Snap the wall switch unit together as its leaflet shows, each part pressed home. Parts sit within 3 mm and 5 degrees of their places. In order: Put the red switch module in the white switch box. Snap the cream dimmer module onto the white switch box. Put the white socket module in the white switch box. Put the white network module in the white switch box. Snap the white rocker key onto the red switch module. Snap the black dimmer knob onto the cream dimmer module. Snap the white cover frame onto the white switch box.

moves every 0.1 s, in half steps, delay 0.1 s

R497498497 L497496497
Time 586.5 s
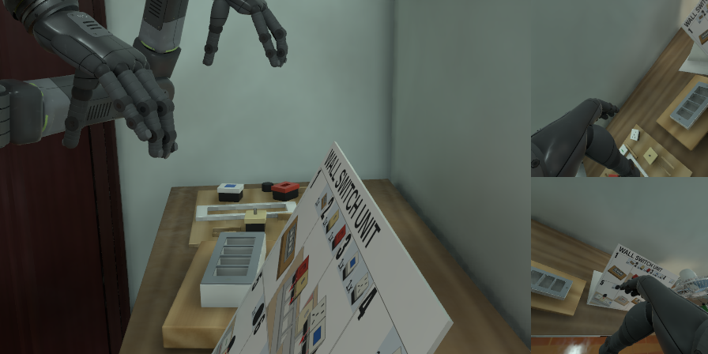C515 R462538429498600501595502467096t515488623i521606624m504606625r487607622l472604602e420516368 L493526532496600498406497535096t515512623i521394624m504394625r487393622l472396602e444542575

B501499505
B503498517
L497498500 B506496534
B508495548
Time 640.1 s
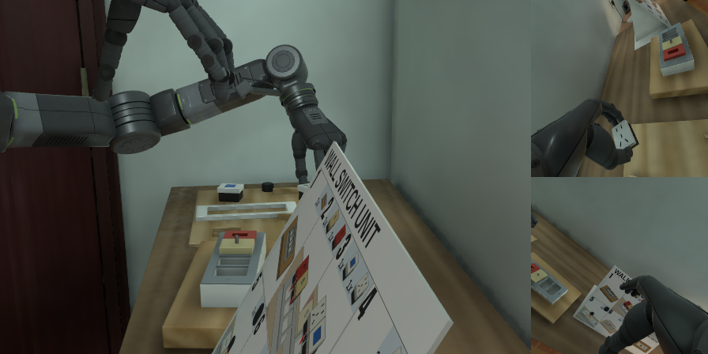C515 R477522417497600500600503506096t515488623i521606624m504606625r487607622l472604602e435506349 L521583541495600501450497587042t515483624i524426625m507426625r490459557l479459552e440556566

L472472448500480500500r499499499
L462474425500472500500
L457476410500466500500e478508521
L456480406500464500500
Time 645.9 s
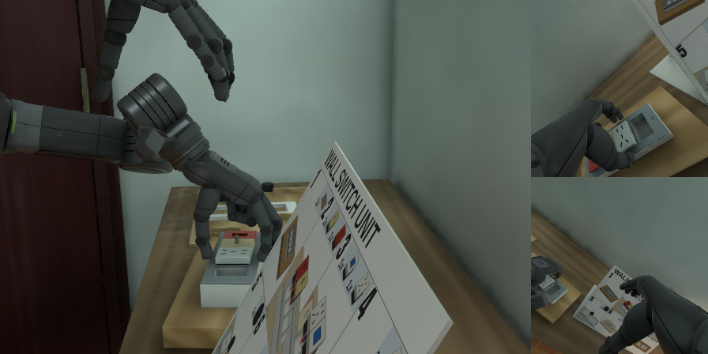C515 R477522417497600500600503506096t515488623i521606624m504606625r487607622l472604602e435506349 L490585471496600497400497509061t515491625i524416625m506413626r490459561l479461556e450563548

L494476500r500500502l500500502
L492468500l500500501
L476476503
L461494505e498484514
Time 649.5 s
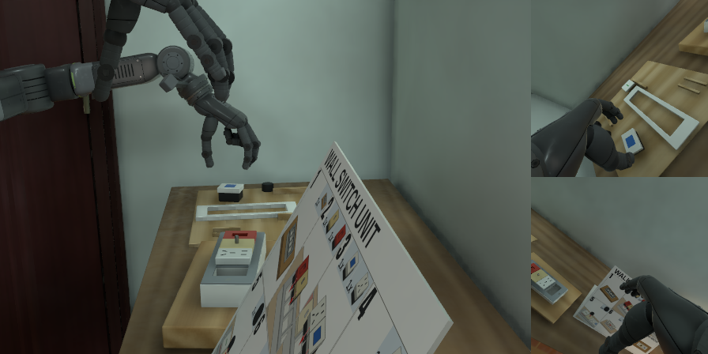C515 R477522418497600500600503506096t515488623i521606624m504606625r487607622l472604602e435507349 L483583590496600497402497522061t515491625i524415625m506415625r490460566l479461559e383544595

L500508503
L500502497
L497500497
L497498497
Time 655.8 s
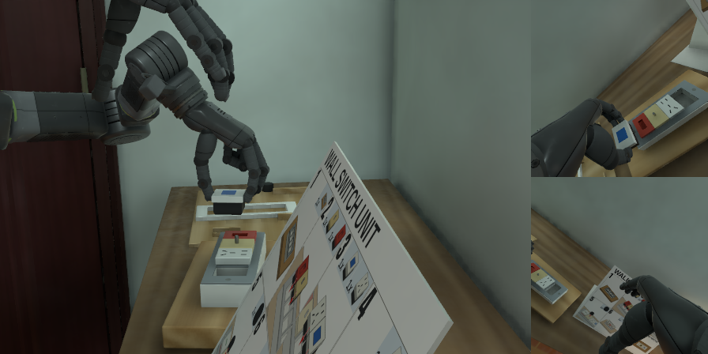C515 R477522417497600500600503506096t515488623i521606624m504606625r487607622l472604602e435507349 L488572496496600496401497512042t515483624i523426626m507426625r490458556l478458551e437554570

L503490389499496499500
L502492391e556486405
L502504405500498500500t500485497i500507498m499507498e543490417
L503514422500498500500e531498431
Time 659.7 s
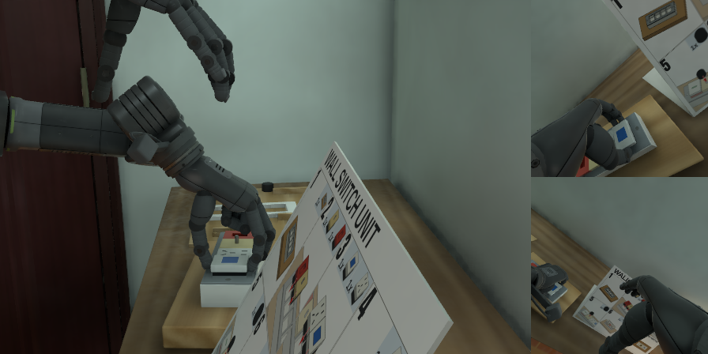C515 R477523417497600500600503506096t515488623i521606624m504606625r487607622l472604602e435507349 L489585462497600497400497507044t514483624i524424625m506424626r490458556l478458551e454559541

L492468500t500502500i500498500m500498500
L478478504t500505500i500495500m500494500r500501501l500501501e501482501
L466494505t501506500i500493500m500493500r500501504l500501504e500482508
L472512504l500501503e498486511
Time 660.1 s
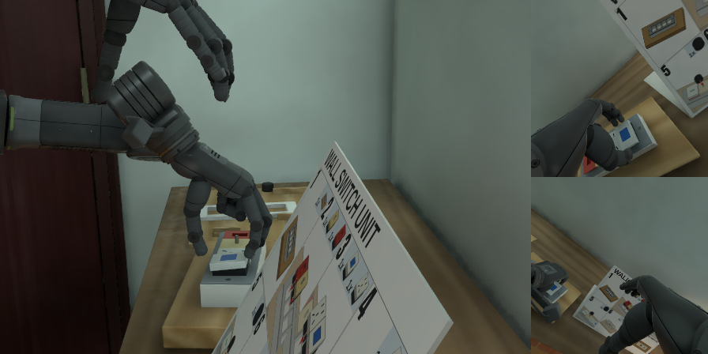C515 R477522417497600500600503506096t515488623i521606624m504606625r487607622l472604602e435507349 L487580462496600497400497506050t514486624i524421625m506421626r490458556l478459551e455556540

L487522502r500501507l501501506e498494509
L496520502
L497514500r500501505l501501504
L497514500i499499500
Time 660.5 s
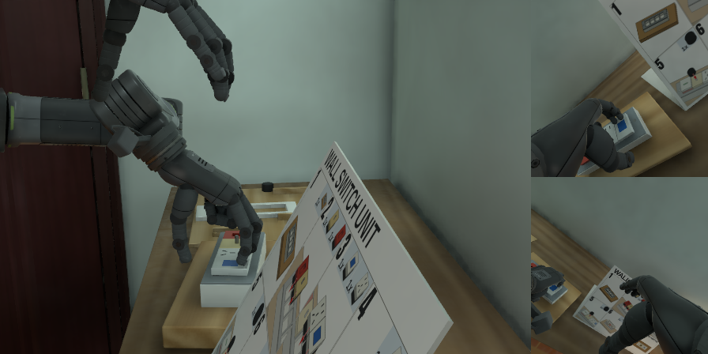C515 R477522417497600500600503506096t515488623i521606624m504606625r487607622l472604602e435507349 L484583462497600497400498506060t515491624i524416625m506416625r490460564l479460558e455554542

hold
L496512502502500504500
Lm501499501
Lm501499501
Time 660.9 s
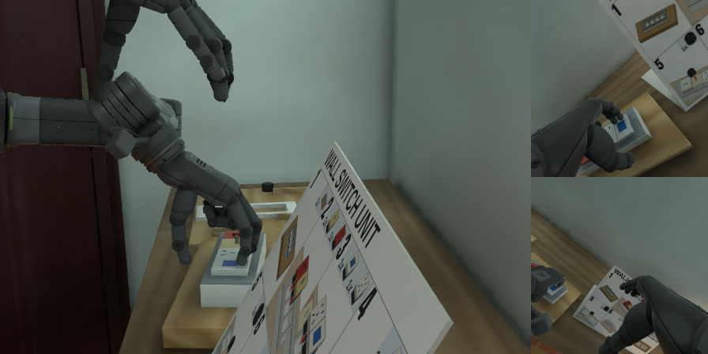C515 R477523417497600500600503506096t515488623i521606624m504606625r487607622l472604602e435507349 L484583462499600497400499506060t515491624i524416625m506416625r490460566l479461559e454554542

L501500511502496504500
L509480529500488506500e496482513
L518470551502478504500m500499501e492458530
L525472571499470501500e485456543
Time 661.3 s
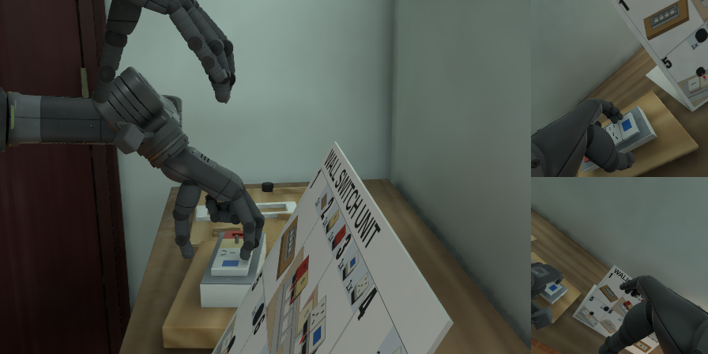C515 R477523417497600500600503506096t515488623i521606624m504606625r487607622l472604602e435507349 L486581466497600497400497500061t515491624i523415625m507415626r490460566l479461559e454553543

L528488582500464500500e480458549
L533496589500462500500m499501499e478472548
L536496589500460500500e478486542
L533500586500462500500e478496537
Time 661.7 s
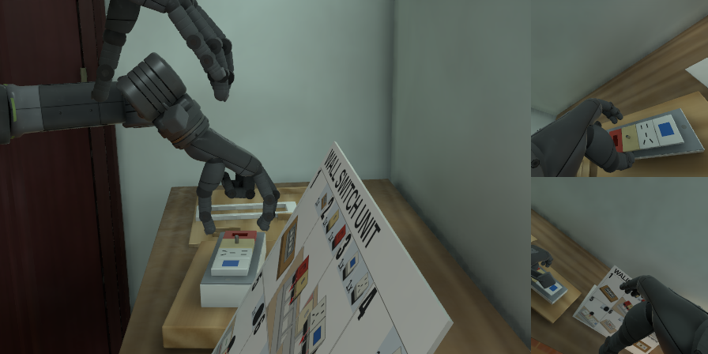C515 R477523417497600500600503506096t515488623i521606624m504606625r487607622l472604602e435507349 L492579483498600496403497475060t515491624i523415625m506415625r490460566l479461559e450544553

L533500586500462500500e476480535
L533502586500462500500e479478532
L531500585501460499500e483490525
L532500583501460499500e485500519
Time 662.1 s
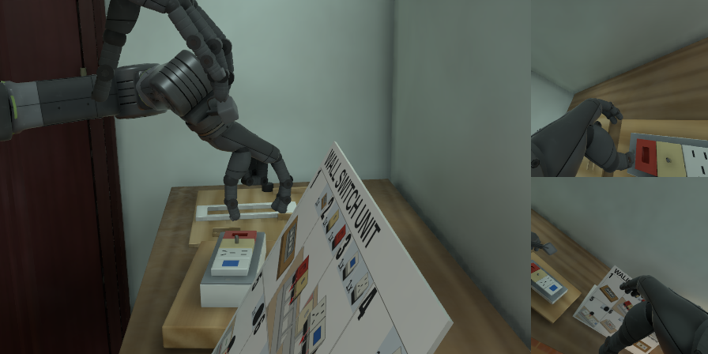C515 R477523417497600500600503506096t515488623i521606624m504606625r487607622l472604602e435507349 L500579501499600495414496449060t515491624i523415625m506416625r490460566l479461559e445541561

L532498583500462500500e487500518
L533500586501462501500e489500515
L533500586501462499500e491502510
L532498583501462499500e492500509
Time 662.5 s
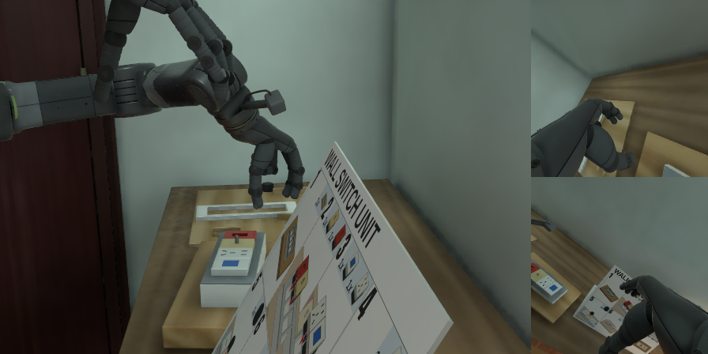C515 R477523417497600500600503506096t515488623i521606624m504606625r487607622l472604602e435507349 L508579520500600495432496427060t515491624i523415625m506416625r490460566l479461559e442541565

L530500586501462499500e495500506
L530502583500462500500e499500501
L531500585500462500500
L532500583501462499500
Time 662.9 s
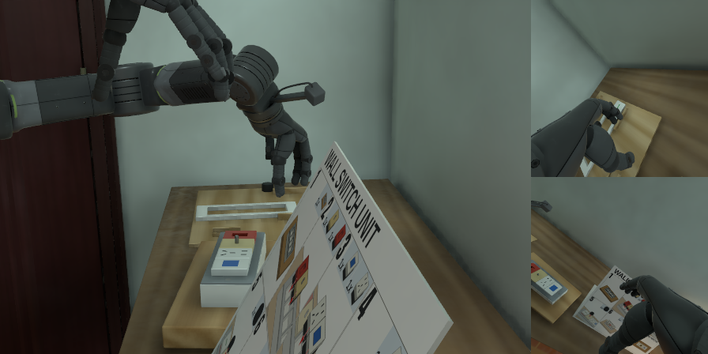C515 R477522417497600500600503506096t515488623i521606624m504606625r487607622l472604602e435506349 L515580538501600495455496411060t515491624i523415625m506416625r490460566l479461559e441541567

L534500585501462499500
L532502583501462499500
L529506578501464499500
L526512567501468499500
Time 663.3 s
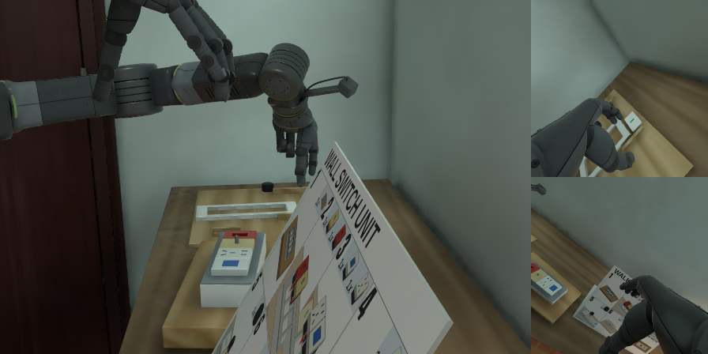C515 R477522417497600500600503506096t515488623i521606624m504606625r487607622l472604602e435506349 L522581557503600496481496402060t515491624i523415625m506416625r490460566l479461559e443541564

L521516551501476499500
L512520535501484499500
L505516518501490499500
L502510507
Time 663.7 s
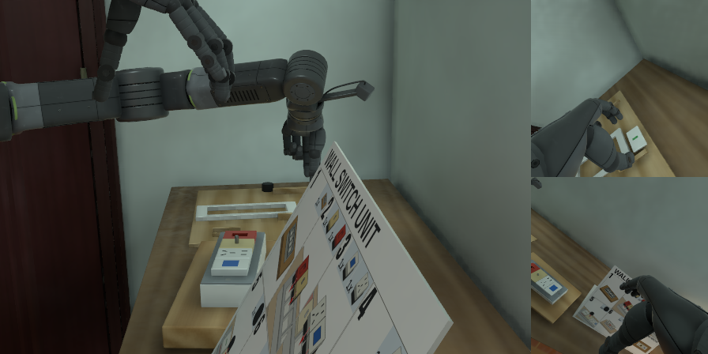C515 R477522417497600500600503506096t515488623i521606624m504606625r487607622l472604602e435506349 L526585567503600496497496400060t515491624i523415625m506416625r490460566l479461559e446543560

L499504501
hold
hold
L499498499
hold
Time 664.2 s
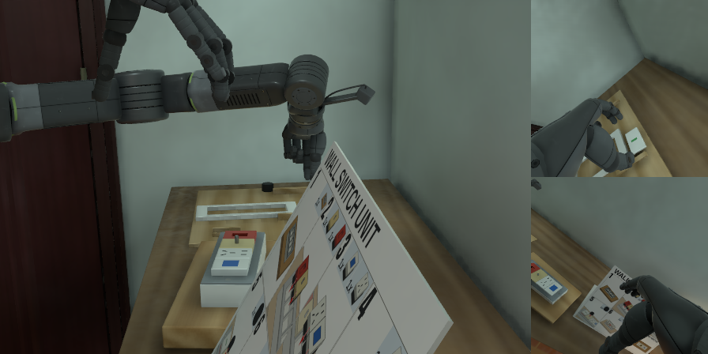C515 R477522417497600500600503506096t515488623i521606624m504606625r487607622l472604602e435506349 L526586568504600497498497400060t515491624i523415625m506416625r490460566l479461559e446543560

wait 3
L497498497
hold
hold
L499496499
hold
L499500499
L497520503e500502500
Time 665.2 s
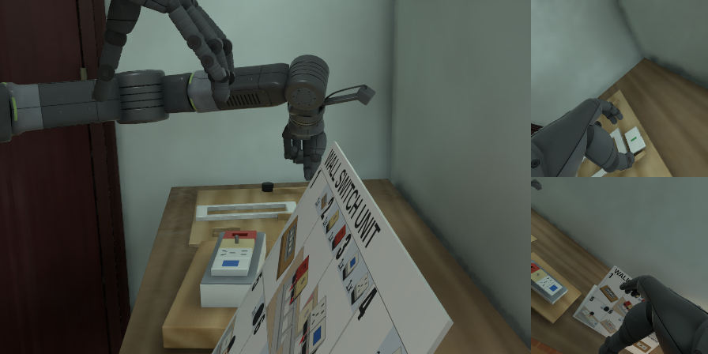C515 R477522417497600500600503506096t515488623i521606624m504606625r487607622l472604602e435506349 L526586567504600497498497400060t515491624i523415625m506416625r490460566l479461559e446544559

L496538507e499512501
L496542507e500518500
L497536506e501518499
L499524504e503514497
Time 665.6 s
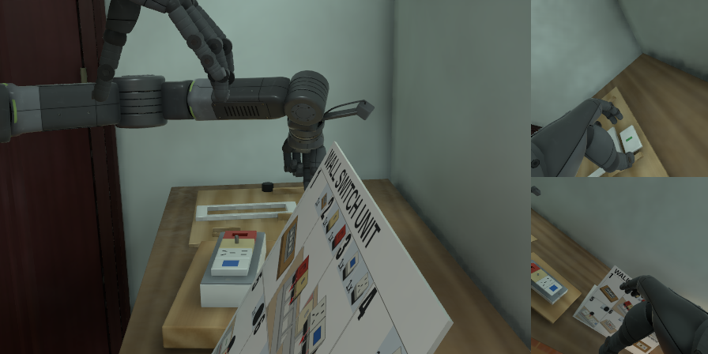C515 R477522417497600500600503506096t515488623i521606624m504606625r487607622l472604602e435506349 L526594568504600497498497400060t515491624i523415625m506416625r490460566l479461559e446546560

L499514501500500500500e503508497
L497504500e503504497
L497500500e501502499
L497500506e503502500
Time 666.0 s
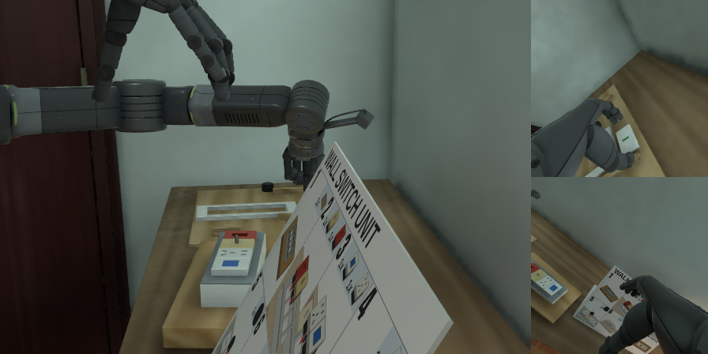C515 R477522417497600500600503506096t515488623i521606624m504606625r487607622l472604602e435506349 L526597569503600497498497400060t515491624i523415625m506416625r490460566l479461559e446547560

L498500509
L498502514
L498504520
L498504523t500497500
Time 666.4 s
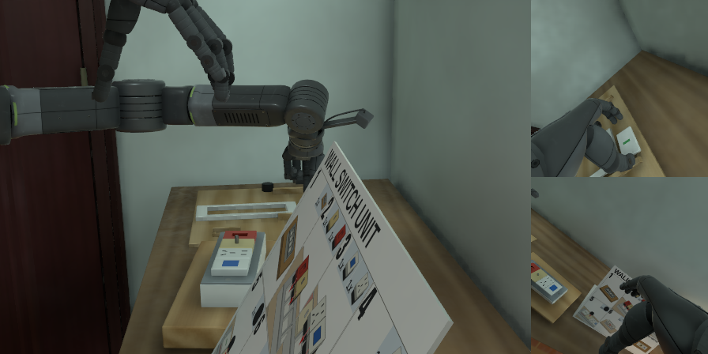C515 R477522417497600500600503506096t515488623i521606624m504606625r487607622l472604602e435507349 L526597571504600496498496400063t515494624i523415625m506416625r490460566l479461559e445548561

L498502523t500495500
hold
Lt500499500
L497494492
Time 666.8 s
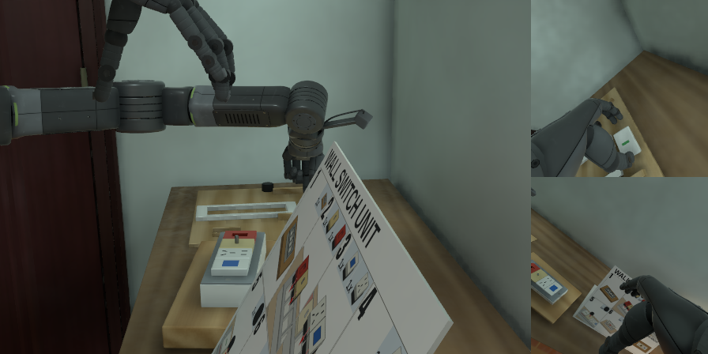C515 R477523418497600500600503506096t515488623i521606624m504606625r487607622l472604602e435507349 L526598575503600496498497400060t515490624i523415625m506416625r490460566l479461559e445548561

L496494486t500501500
L498494487
hold
hold
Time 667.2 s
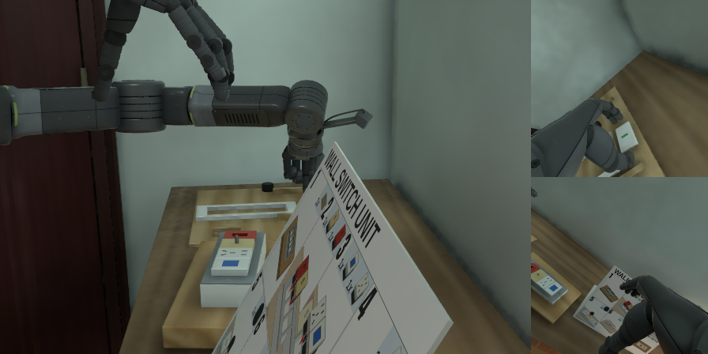C515 R477522417497600500600503506096t515488623i521606624m504606625r487607622l472604602e435507349 L526597573503600497498497400060t515491624i523415625m506416625r490460566l479461559e445548561

hold
L498504496500504500500
L498508493500508500500
L498508496
L499504499
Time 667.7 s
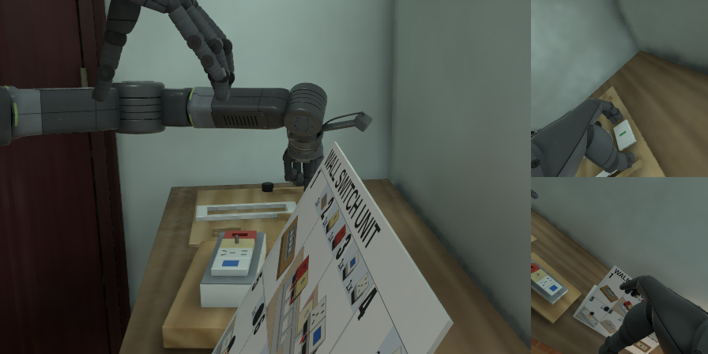C515 R477522417497600500600503506096t515488623i521606624m504606625r487607622l472604602e435507349 L526599572503600497495497400060t515491624i523415625m506416625r490460566l479461559e445548561

hold
hold
L499498499
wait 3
Lt500494500i500506500m500505500
L499496499500502500500t500488500i500511500m500511500
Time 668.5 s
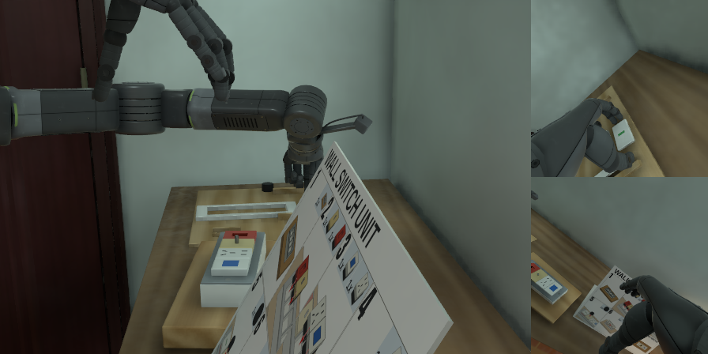C515 R477522417497600500600503506096t515488623i521606624m504606625r487607622l472604602e435507349 L526599572503600497495497400060t515491624i523415625m506416625r490460566l479461559e445549561

Lt500488500i500512500m500512500
Lt500497500i500501500m500501500
L497498500t501492499i500502499m500501499r500500498l500500499
Lt501484497i500505499m500505498r500500497l500500497
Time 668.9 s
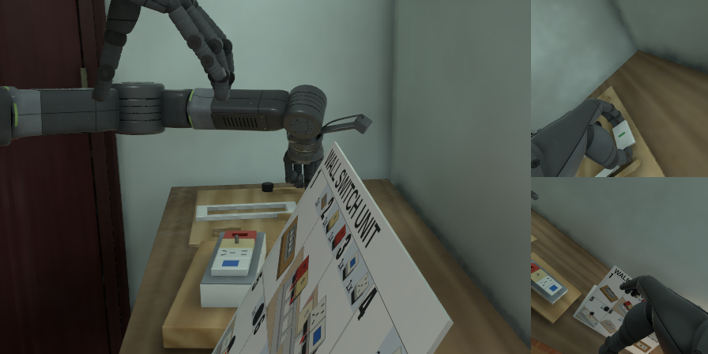C515 R477522417497600500600503506096t515488623i521606624m504606625r487607622l472604602e435507349 L526599572503600497494497400044t515483624i523423626m506424625r490460566l479461559e445549561

Lt501481497i499509499m500509498
Lt501483497i499509499r500500497l501500497
L499488499t501482496i499512498m500511497r500500497
L499474499t501481496l501499498
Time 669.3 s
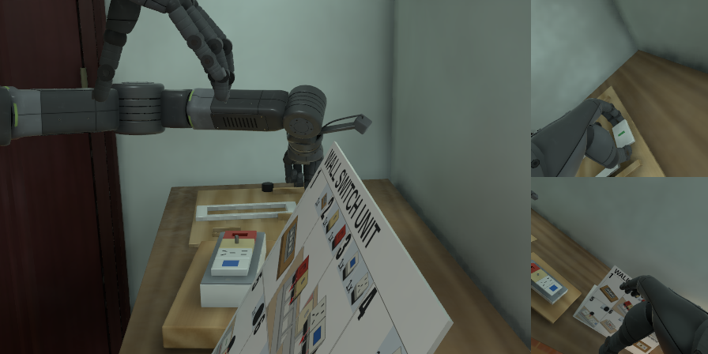C515 R477522417497600500600503506096t515488623i521606624m504606625r487607622l472604602e435507349 L526599572503600497494497400041t515480624i523424625m506424625r490460562l479461556e445549562

L499452499r500499497l500499498
L497432500
L497436500m500510498r500499497l500500498
L497466500
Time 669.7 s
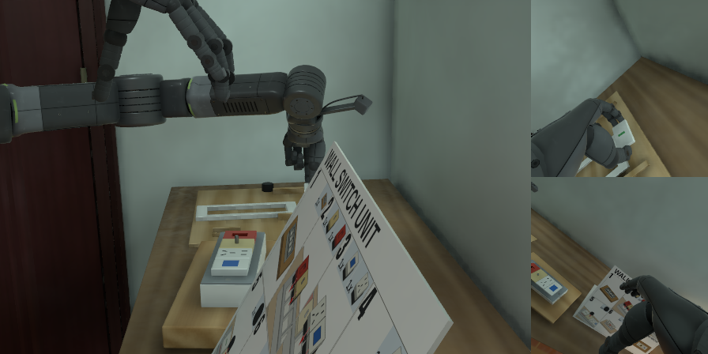C515 R477522417497600500600503506096t515488623i521606624m504606625r487607622l472604602e435507349 L526589572503600496494497400041t515480624i524424625m506424625r490459559l479460553e445545562

Lr500499498l500499498
L499498499
hold
L497494497r500499499l500499499
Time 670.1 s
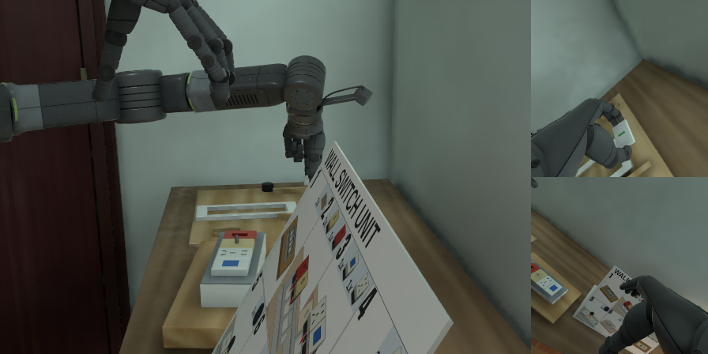C515 R477523417497600500600503506096t515488623i521606624m504606625r487607622l472604602e435507349 L526587572503600496494497400041t515480624i524424625m507424625r490458557l479459551e445544562

L491486483500508500500
L484478467500518500500e487488518
L478478450500528500500e480488525
L473482440500534500500e477494528
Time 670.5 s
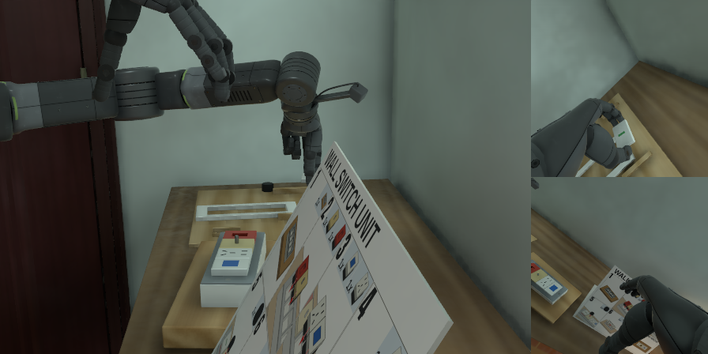C515 R477522417497600500600503506096t515488623i521606624m504606625r487607622l472604602e435506349 L525584567503600496485497401041t515480624i524424625m507424625r490458556l478458551e443543564

L471488436500536500500
L471490436500538500500
L471492436500538500500
L470494435500538500500
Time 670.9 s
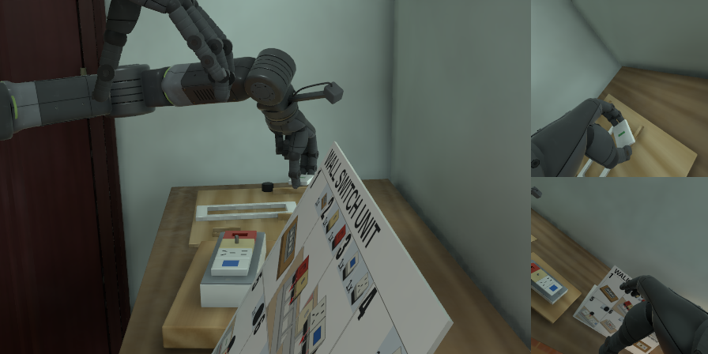C515 R477522417497600500600503506096t515488623i521606624m504606625r487607622l472604602e435507349 L519582553502600496460498409041t515480624i524424625m507424625r490458556l478458551e439542569

L470492432499538501500
L471490433499538501500t503480495r500499499e491494510
L471488433500538500500e492492509
L471488433500538500500e495496506
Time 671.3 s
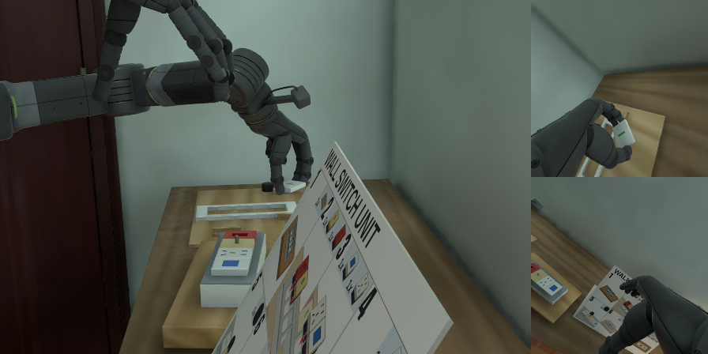C515 R477523417497600500600503506096t515488623i521606624m504606625r487607622l472604602e435507349 L513581539501600496436498423041t516480624i524424625m507424625r490457556l478458551e436542572

L471488433499538499500e496498502
L471492433499538499500e499498501
L470492432500536500500
L470494432499536501500
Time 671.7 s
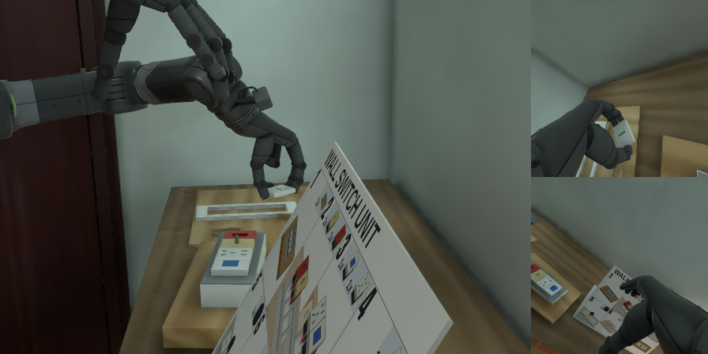C515 R477523417497600500600503506096t515488623i521606624m504606625r487607622l472604602e435507349 L507579525501600496417498444041t516480624i524424625m507425625r490457555l478458550e435541573

L471488431500538500500t501481496
L471492431500538500500
L470492432500538500500
L470492435497538500500
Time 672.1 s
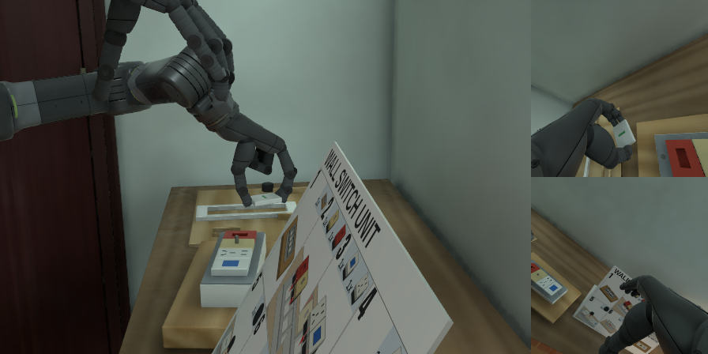C515 R477522417497600500600503506096t515488623i521606624m504606625r487607622l472604602e435507350 L501578510499600496405498468041t516480624i524424625m507425625r490457555l478458550e436541572

L469492436497538500500e505494491
L469494436500538500500
L472498442500534500500
L476508452500528500500
